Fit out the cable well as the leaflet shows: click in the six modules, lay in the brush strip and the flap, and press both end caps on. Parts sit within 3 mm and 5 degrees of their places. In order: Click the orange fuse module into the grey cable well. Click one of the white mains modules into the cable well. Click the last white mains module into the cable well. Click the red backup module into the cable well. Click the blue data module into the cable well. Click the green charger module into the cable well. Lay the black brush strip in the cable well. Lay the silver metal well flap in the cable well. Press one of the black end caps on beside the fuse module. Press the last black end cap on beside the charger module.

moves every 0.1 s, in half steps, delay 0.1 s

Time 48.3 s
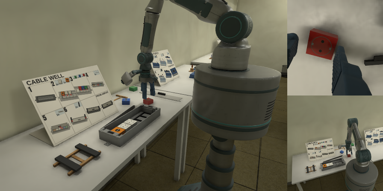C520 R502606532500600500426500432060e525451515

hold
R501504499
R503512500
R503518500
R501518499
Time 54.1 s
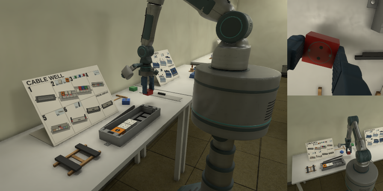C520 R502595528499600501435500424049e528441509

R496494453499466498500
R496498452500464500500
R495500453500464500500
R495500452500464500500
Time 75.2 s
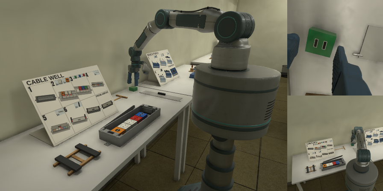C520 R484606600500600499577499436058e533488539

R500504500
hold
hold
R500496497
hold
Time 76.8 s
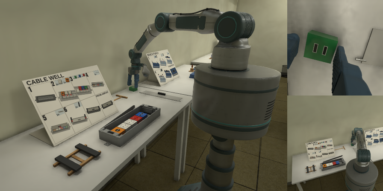C520 R484610601500600499577499436058e533492539

R502514499
hold
R502500496
hold
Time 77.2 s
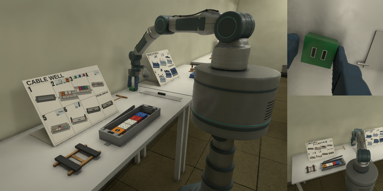C520 R484612601500600499577499436058e533494539

hold
R502496499500500500478
hold
hold
R502498496
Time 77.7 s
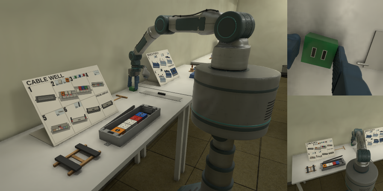C520 R484612601500600499577499436049e533494539

hold
hold
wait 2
R502490496
R502480496
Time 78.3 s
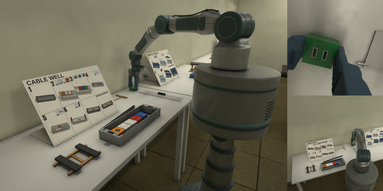C520 R484612601500600499577499436049e533494539

R503464497
R506450495
R508438494
R510438487502500499500
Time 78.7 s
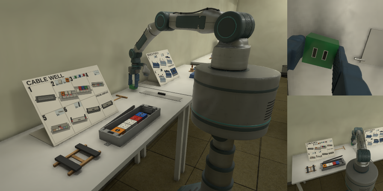C520 R485605601500600499577500436049e534484539

R513446468
R513460447500498500500
R516476426500496500500
R517492414
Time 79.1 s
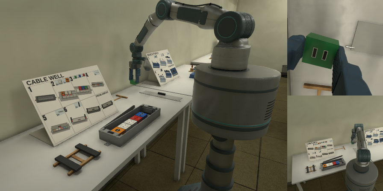C520 R487596594500600500577500436049e534469535

R521500406499498498500
R525500403499496498500
R524500399
R521500394499496498500
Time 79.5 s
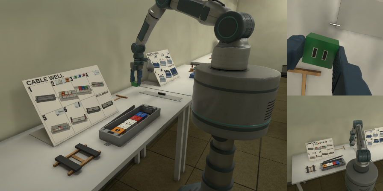C520 R492596575500600501579501438049e533457527

R521498393497496500500
R521496393
R522494393498496501500
R521494394
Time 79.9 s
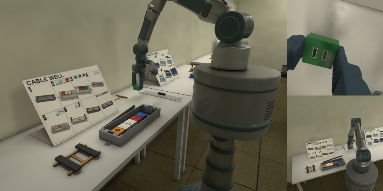C520 R496596553500600501580500440049e530448519

R523494396499496498500
R522496398
R524496397499496498500
R522494396
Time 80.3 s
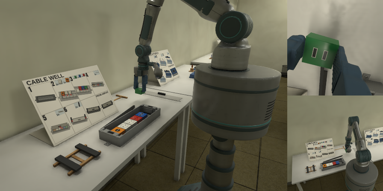C520 R500595532500600501581500442049e527441509

R521494397497496500500
R518492400497496500500
R521490400498496501500
R523490399498496501500
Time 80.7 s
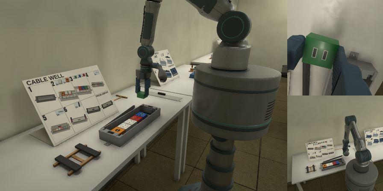C520 R503595514500600501583500444049e525438501

R524492400
R523498406499498498500
R518504421499496498500
R513510439
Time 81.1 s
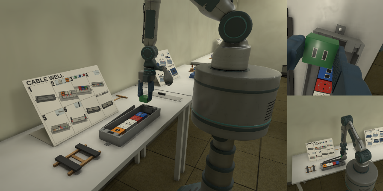C520 R508594492500600500584500446049e520435486

R509518459
R505522478
R504524491
R501522497
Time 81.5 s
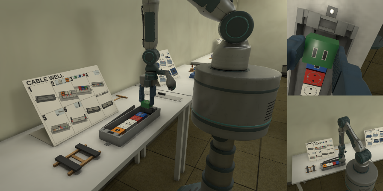C520 R509598484501600500585499447049e516439482

R502516499
R502508499501500502500
R502502499
hold
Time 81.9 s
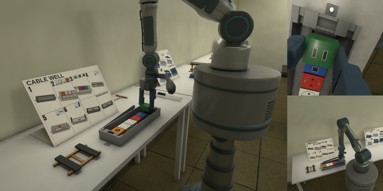C520 R509601484500600500585500447049e514442482

hold
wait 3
R504498502
hold
R504498502
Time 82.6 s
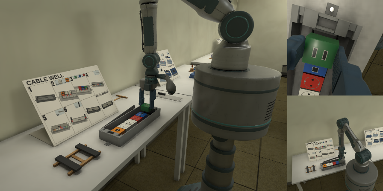C520 R509602484500600500585500447049e514442482

hold
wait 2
R501500497
R497504495
R497508495
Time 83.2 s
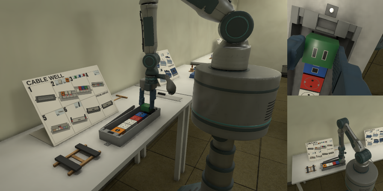C520 R509602484500600500585500447049e513443482

R499510498
R502510499
R502508499
R502508499
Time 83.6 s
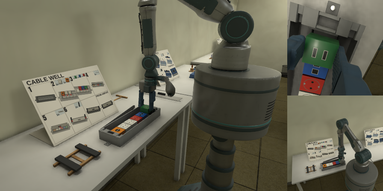C520 R508604483500600500585500447049e512445482

R503510501
R501510502
R500508500
R502508499
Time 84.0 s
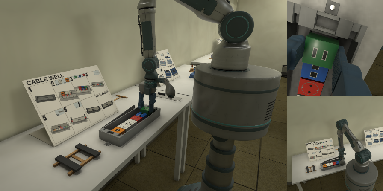C520 R508607483500600500585500447049e510447482

R503508498
R503508501
R501508502
R501508502
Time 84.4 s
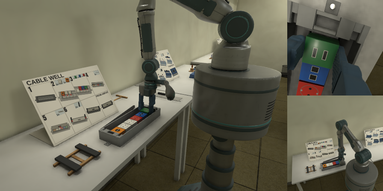C520 R508609483500600500584500447049e509450483

R500510500
R502512499
R502516499
R502518499
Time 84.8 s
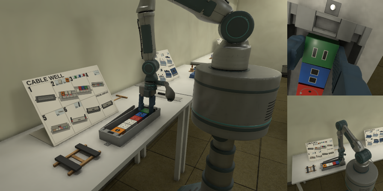C520 R508610483499600501584501446049e508451483

R501516497
R501514497499498498500
R502498499500500500500
hold
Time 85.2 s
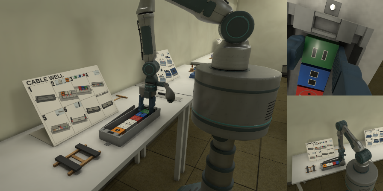C520 R508611484499600501584501446049e508452483

hold
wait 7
R503498501500500500515
R502496499500500500506
R503494498499498498500
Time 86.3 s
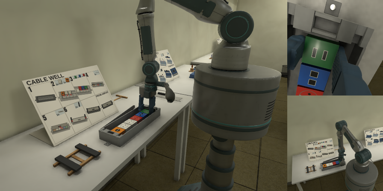C520 R508611484499600501584501446049e508452483

hold
hold
hold
R503490501
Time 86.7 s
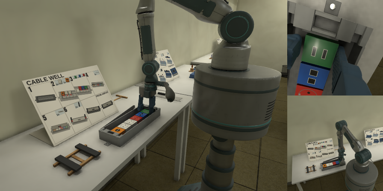C520 R508611483500600500585500447055e508451483

R503482501
R504468500
R504456500500500500503
R494442499
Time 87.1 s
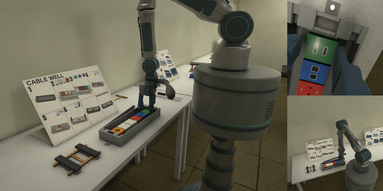C520 R509605483500600500585500447055e511446482

R483434499499498498495
R468432498
R456434501498496497486
R439440500498494497500
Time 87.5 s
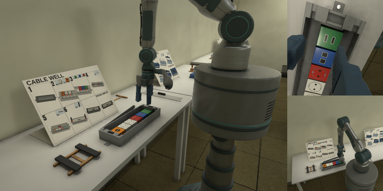C520 R503592483501600499586499448045e519434479

R429444499497494495494
R425444499497494495500
R425444499497494495494
R425446499497494495500
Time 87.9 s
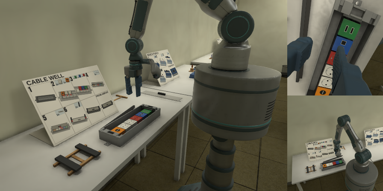C520 R487581483505600497588494452033e522430476

R425450499497494495496
R434454500498494497500
R449458501499496498500
R468468501499498498500
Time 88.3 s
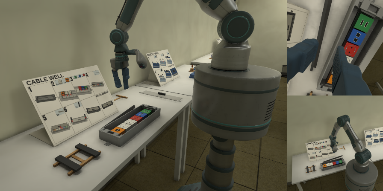C520 R473572483509600496589490456029e522430474

R479478501497498499500
R491490501
R498496501500500500503
R503498501
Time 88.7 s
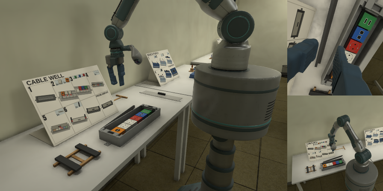C520 R470569483510599495589489457033e522430474

R503498501501500502495
hold
hold
hold
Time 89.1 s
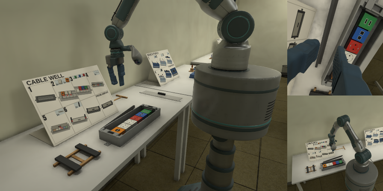C520 R470569483509599496589490457028e522430474

hold
R503504498e498510501
R503516498e498522501
R504530500e498536501
R503542501e497546502
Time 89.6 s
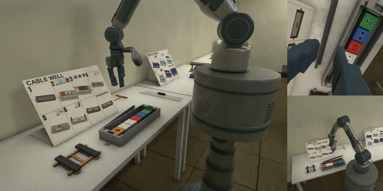C520 R470573483509599496589490456028e522433474

R503552501e492554502
R502550499e492554502
R502544499e496550500
R503542501e497548502
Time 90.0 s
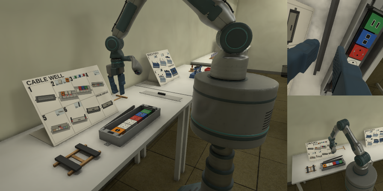C520 R470584483509599495589490456028e521443474

R503540501e497546502
R503540501e497546502
R502538499e498546501
R502540499e498546501
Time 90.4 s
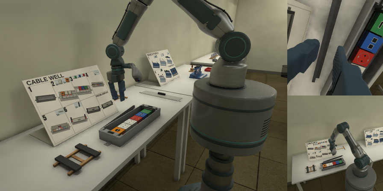C520 R470592483509599495589490457028e521452474

R503538501e498546501
R503540501e498546501
R503540501e498548501
R502540499e498548501
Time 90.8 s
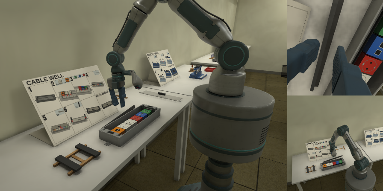C520 R470601483509599496589490457028e521461474

R502534499e502544499
R503522501e503534501
R503508501
hold
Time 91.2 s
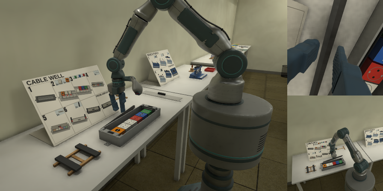C520 R470607483509599496589490457027e522467474

hold
hold
hold
R503510498
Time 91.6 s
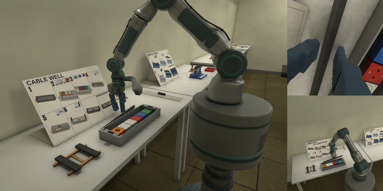C520 R470607483509599496589490457028e522467474

R503522498
R503530498
R502528499
R502524499
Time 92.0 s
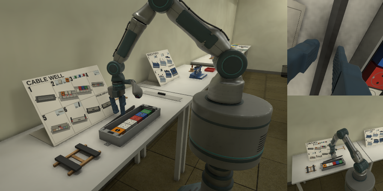C520 R470612483509599496589490456028e519470475

R502516499
R502508499
hold
hold
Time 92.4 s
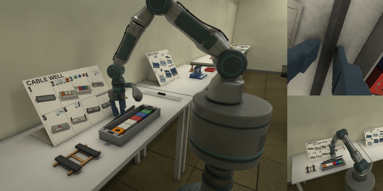C520 R470615483509599496589490457028e517472475

hold
R503498501
R503500501
R501502502
R501502502
R503502501
R503502501
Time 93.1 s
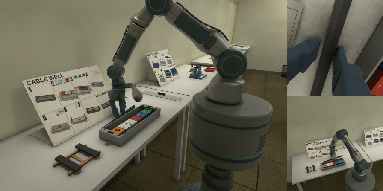C520 R470616483509599496589490457028e517473475

R503502501
R503498501
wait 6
R502496499
R502494499
hold
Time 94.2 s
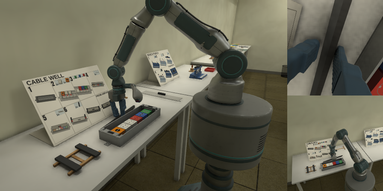C520 R470616483509599495589490456028e517473475

hold
hold
R501498502500500500472
hold
hold
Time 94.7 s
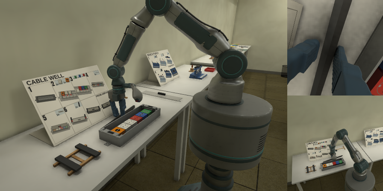C520 R470616483509599496589490457027e517473475

hold
R503500498
hold
hold
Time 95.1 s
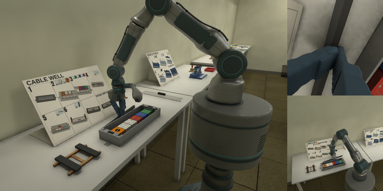C520 R470616483509599496589490456000e517473475

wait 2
R503494501
R502490499500500500514
R502486499499500498506
R502484499498500497509
